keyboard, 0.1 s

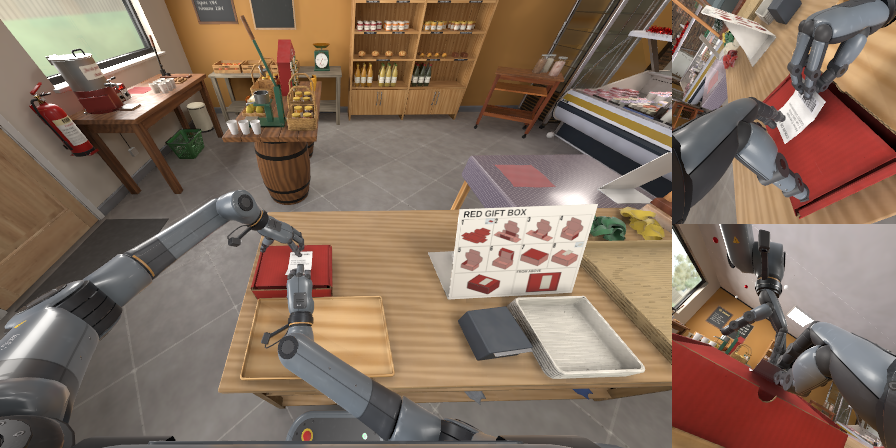R -117 598 372, -8 47 88, 2 -88 47, 0, tips 17 37 123, 24 48 124, 6 50 124, -14 42 56. L -179 590 452, -13 98 12, -99 -13 -4, 96, tips 17 13 122, 29 -106 123, 6 -107 125, -18 -107 121. Base. Head 0 46. Camera 1522, 0 72 70, 100 0 0

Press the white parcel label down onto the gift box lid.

L> f2 s1
